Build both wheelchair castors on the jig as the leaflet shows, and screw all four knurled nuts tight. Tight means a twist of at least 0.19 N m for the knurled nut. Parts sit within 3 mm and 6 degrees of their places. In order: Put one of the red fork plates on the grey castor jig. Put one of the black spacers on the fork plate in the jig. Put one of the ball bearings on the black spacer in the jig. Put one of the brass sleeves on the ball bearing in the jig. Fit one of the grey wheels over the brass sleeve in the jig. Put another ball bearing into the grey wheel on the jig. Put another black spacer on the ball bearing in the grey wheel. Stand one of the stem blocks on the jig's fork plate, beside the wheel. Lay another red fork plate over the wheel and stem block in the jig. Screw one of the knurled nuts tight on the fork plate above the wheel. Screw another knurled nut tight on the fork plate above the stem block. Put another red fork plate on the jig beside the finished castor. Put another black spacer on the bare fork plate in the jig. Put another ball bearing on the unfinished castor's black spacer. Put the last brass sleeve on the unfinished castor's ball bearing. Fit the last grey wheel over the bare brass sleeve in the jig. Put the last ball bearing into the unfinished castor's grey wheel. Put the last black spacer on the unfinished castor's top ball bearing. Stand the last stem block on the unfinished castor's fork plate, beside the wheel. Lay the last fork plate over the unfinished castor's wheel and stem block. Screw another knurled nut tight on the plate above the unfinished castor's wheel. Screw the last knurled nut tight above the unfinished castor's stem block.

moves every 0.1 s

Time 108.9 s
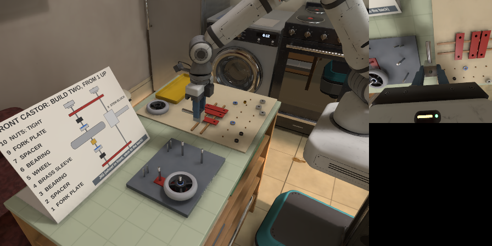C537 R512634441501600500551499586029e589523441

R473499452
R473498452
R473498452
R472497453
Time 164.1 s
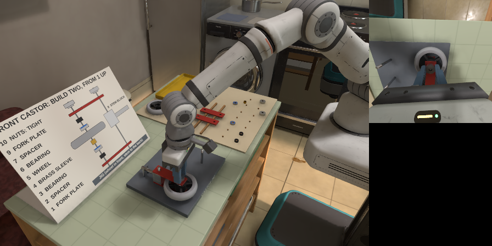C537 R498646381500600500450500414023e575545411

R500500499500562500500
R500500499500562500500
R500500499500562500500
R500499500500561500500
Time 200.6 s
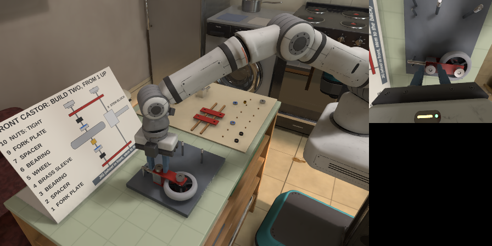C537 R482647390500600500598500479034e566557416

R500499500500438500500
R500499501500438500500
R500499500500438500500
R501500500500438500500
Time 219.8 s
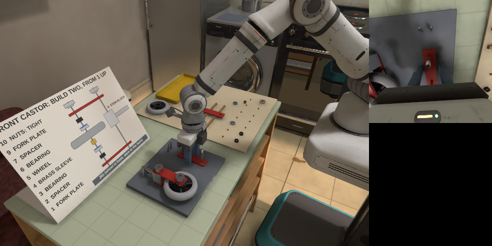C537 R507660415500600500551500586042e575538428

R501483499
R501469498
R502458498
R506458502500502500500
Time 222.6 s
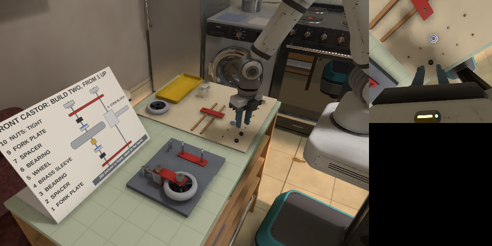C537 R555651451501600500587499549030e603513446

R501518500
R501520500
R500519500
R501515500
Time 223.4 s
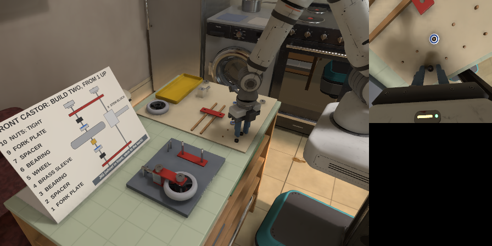C537 R555662451501600500587499549030e595519447

hold
hold
hold
hold
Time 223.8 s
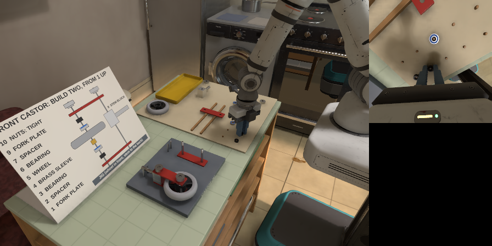C537 R555662451501600500587499549014e595519447

hold
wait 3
R501488500500499500500
R500474499500497500500
R496460495500492501500
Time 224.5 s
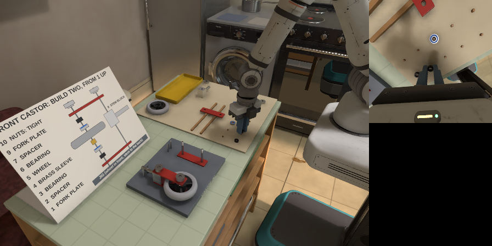C537 R555657450501600500586499551014e599516446

R490454490500488500500
R480458481500486500500
R472468474500485499500
R466483468500485499500
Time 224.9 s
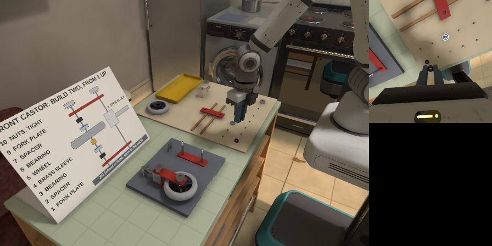C537 R548640444500600501575499566014e608511442

R463494465500486500500
R461500462499487500500
R460500460499488500500
R461499460499488500500
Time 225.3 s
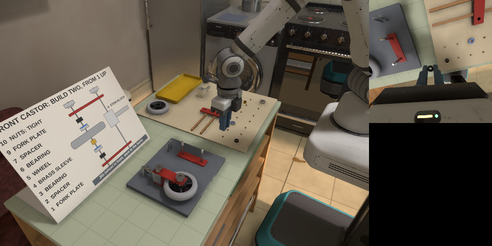C537 R533639428501600501562499579014e599516436

R463500461500489501500
R467504466500491501500
R471509471
R479509480499498500500
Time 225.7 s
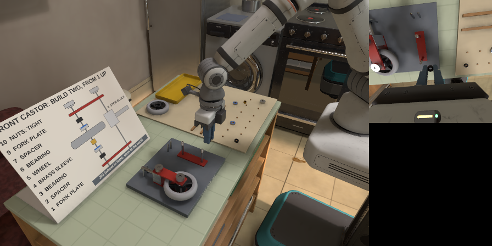C537 R519640414501600501551499586014e590523429

R487506487
R495503494
hold
R500500500
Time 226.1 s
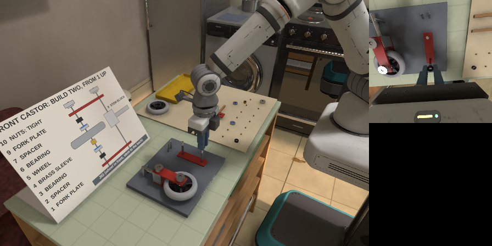C537 R516642410501600500551500586014e587526427

hold
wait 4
R500501500
R500503500
R500505500
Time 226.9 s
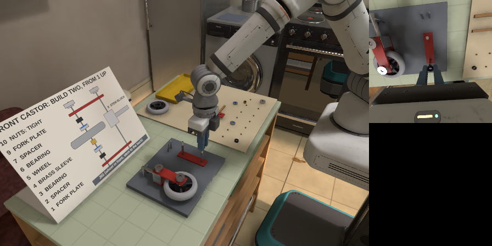C537 R516643410501600500551500586014e587526427

R500506500
R500506500
R500506500
R500504500
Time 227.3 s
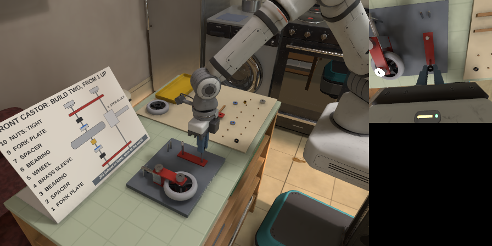C537 R515645410500600500551500586014e585527427

hold
hold
hold
R501505500
R501513500
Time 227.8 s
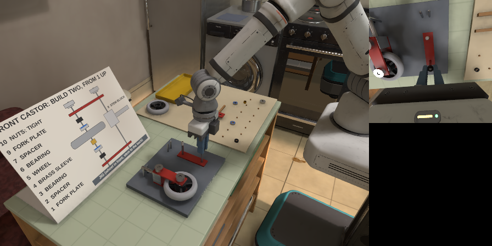C537 R515647410500600500551500586014e585528426

R501521500
R500525500
R501524500
R501519500
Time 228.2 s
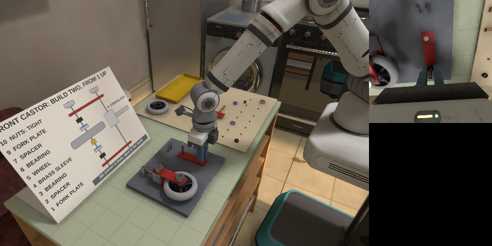C537 R515656410500600500551500586014e581532425

R501512500
R501506501
hold
hold
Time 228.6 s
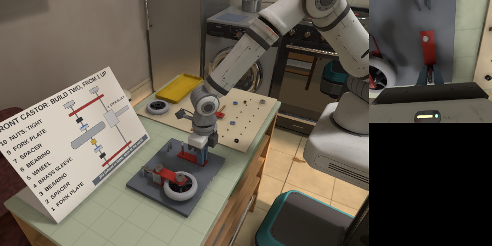C537 R515658410500600500551500586014e579534425

R501501500501500500515
R501501500501500500514
hold
R500500500
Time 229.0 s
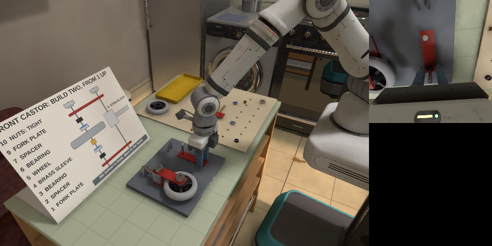C537 R516659410500600501551499586028e579534425

hold
hold
R500491500
R501477500
R503462503
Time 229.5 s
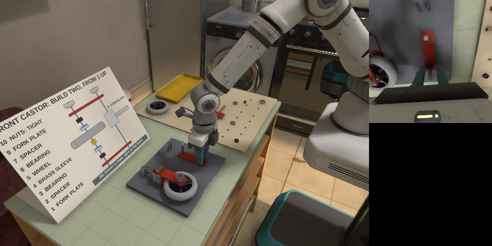C537 R516655410501600501551499586028e581532425

R505454508
R509461520
R515477535
R521493547
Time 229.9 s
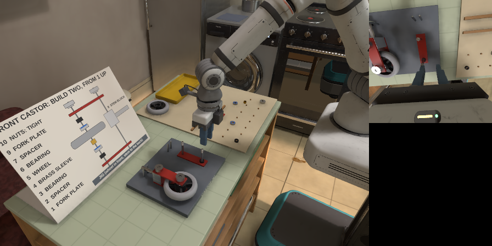C537 R519640418500600501551499586028e590523431

R524500552
R525503552500500500508
R524504551
R523505550
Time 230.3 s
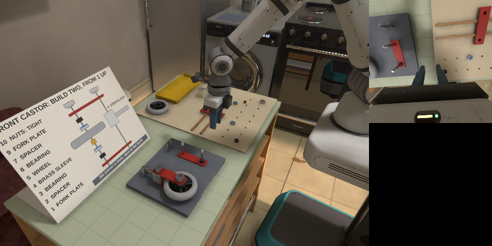C537 R529641439500600500551500586028e596518441

R522505549
R523506548
R522506548
R523505549
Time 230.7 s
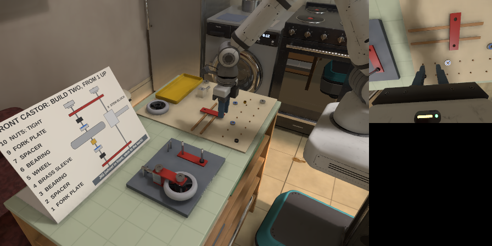C537 R538643459500600500551500586029e600516450

R523504551
R523503553
R523502554
R522503553
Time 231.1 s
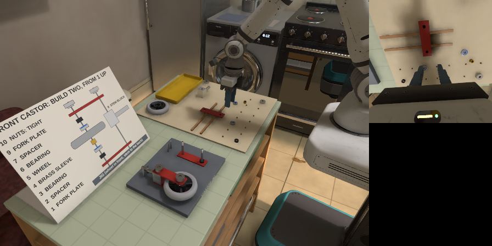C537 R547645481500600500551500586036e604515460

R520504552
R518508547
R516512540
R514513530
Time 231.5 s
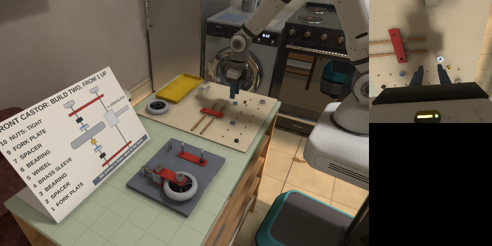C537 R555648500500600500551500586036e605517470

R510510521
R506506513
hold
hold
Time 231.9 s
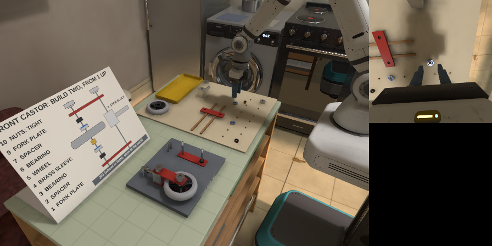C537 R557651506500600500551500586036e605519474

hold
hold
hold
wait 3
R501504500
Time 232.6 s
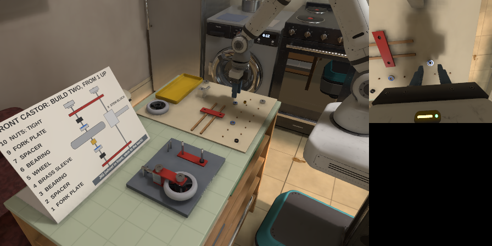C537 R557651506500600501551499586036e605519474

R501512499
R501519499
R500521499
R500518500
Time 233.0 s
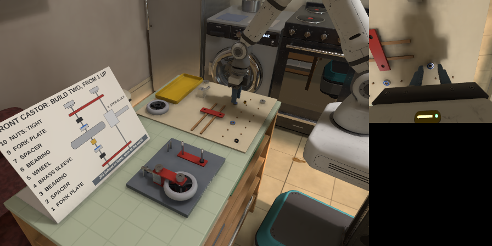C537 R558658506500600500551499586036e601522476

R501515500
R500510500500500500474
hold
hold
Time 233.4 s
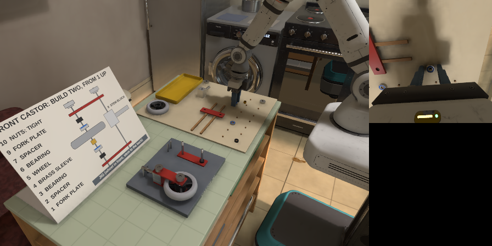C537 R558662506500600500551499586029e598524478

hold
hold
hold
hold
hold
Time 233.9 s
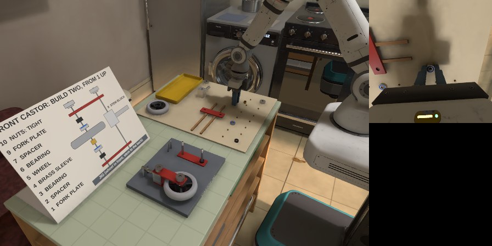C537 R558662506500600500551499586021e599524478

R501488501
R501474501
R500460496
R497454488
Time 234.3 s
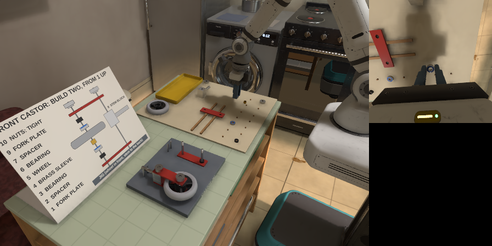C537 R558650505500600501551499586021e604519474

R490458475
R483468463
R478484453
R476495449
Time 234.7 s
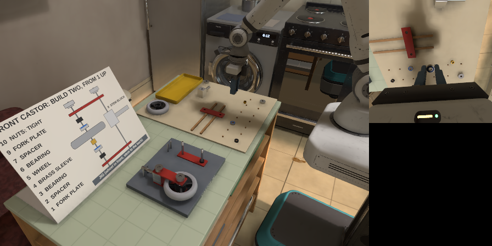C537 R551639489501600501551499586021e609513463

R476500448
R476500448
R476501449
R476501450
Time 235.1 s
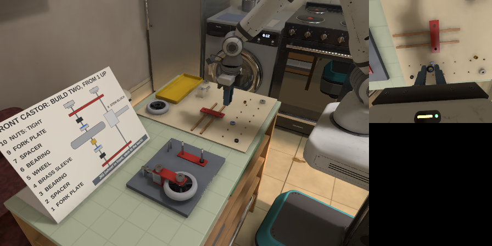C537 R541639468501600501551499586021e605513454

R475501450
R475500448
R475499447
R476499447
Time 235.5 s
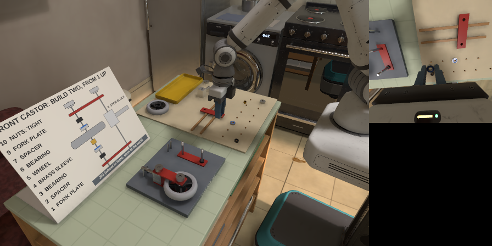C537 R531639447501600501551499586021e599516445

R477500447
R478501447
R478502448
R478502450
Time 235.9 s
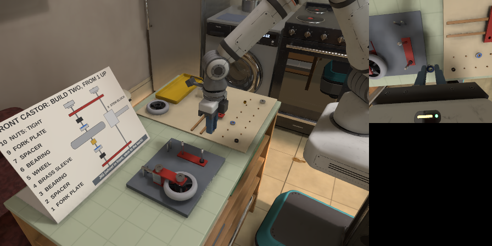C537 R523640425501600501551499586021e593520435

R480504455
R484506461
R489507472
R493505482
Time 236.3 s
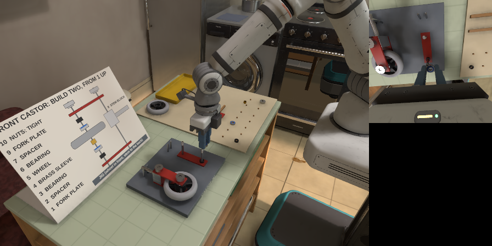C537 R517642411501600501551499586021e588525428

R497503491
hold
hold
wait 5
R499500501
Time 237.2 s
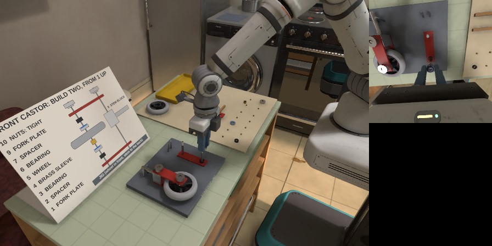C537 R516642410500600500551499586021e587526426

R498502502
R498503502
R499504501
R500504501
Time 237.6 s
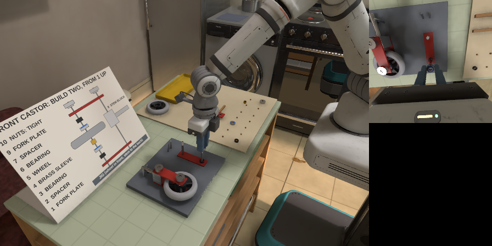C537 R515643410500600500551499586021e586527427

R500505500
R500505500
R500505500
hold
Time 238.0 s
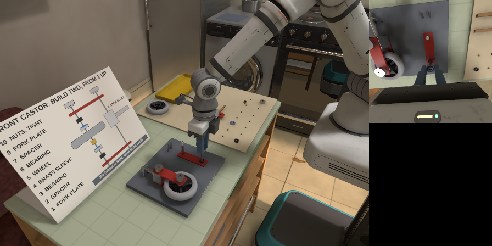C537 R515645410500600500551499586021e585528426

hold
R500500500
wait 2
R500504500
R500511500
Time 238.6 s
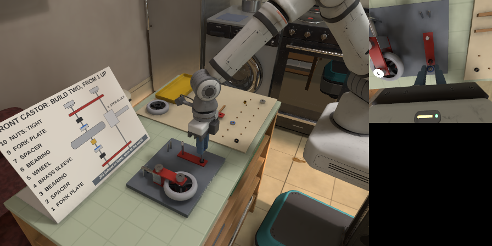C537 R515646410500600500551499586021e585528426

R500518500
R500521500
R501520500
R500515500
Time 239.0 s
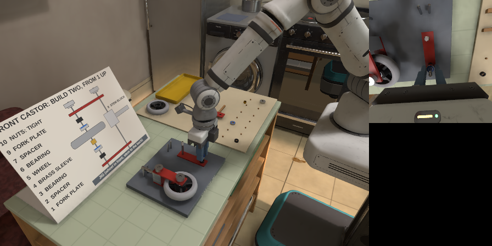C537 R515654410500600500551499586021e581532426

R500510500
hold
hold
R500501500500500500515
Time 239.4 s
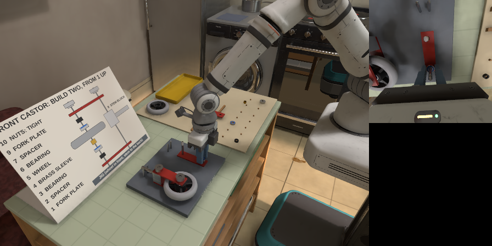C537 R515656410500600500551499586021e580533425

R500501500500500500513
hold
hold
R500497500
